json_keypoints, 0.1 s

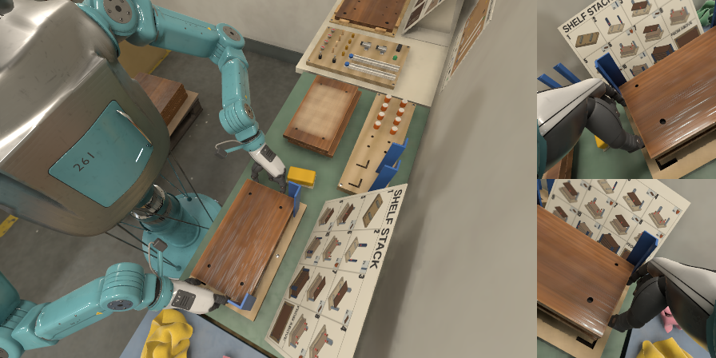R 442 -153 99, -1 24 -97, 100 -3 -2, 46, tips 14 5 124, 15 89 125, 6 44 74. L 449 158 100, -2 -23 -97, -100 1 2, 46, tips 13 -5 124, 15 -89 126, 6 -43 74. Base. Camera 633 -125 808, -25 38 -89, 90 43 -6
{"right": {"points": [443.2, -181.3, 215.2, 409.0, -152.1, 99.2, 475.4, -153.8, 98.1], "thumb": [13.8, 4.8, 123.5], "index": [15.1, 89.0, 125.4], "middle": [5.9, 43.5, 74.0]}, "left": {"points": [450.6, 186.1, 216.7, 415.4, 158.8, 100.5, 481.6, 158.1, 99.4], "thumb": [13.1, -5.0, 123.9], "index": [15.1, -89.0, 125.6], "middle": [6.1, -43.4, 74.1]}, "base": [0.0, 0.0, 0.000]}

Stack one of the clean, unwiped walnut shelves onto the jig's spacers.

{"right": {"points": [442.3, -176.2, 215.9, 408.5, -145.9, 100.2, 473.7, -146.6, 99.3], "thumb": [19.4, 5.2, 123.4], "index": [18.8, 87.2, 125.5], "middle": [5.9, 43.5, 73.8]}, "left": {"points": [449.4, 180.4, 216.4, 414.8, 151.9, 100.5, 479.5, 150.3, 99.7], "thumb": [18.9, -5.2, 124.2], "index": [19.0, -87.9, 125.7], "middle": [6.1, -43.5, 73.8]}, "base": [0.0, 0.2, 0.000]}
